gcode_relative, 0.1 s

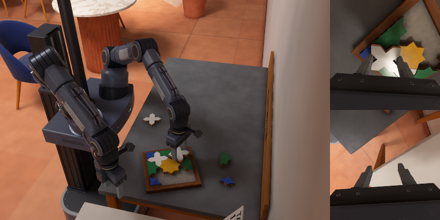R 359 -490 129, 0 1 -100, 90 -44 0, 60. L 504 -183 51, 0 0 -100, -33 -95 0, 55. Base. Camera 783 -1139 1044, -26 75 -61, 95 31 -3

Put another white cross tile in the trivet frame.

T2 G91 G1 X0.0 Y0.0 Z0.0 A0.0 B0.0 C0.0 S43.5
